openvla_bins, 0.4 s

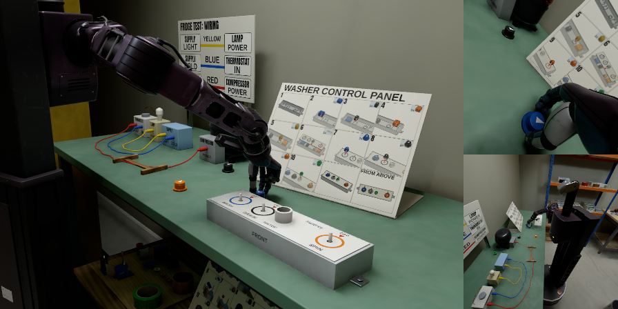R 67 91 1021, -6 97 23, 51 -17 84, 39, tips 13 14 104, 20 66 105, 6 66 105, -8 34 55, -18 33 50. Base. Camera 380, 0 -96 -26

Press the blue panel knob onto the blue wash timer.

128 129 128 128 128 128 52 128 139 128 128 119 128 128 119 128 128 128 128 128 128 128 128 128 128
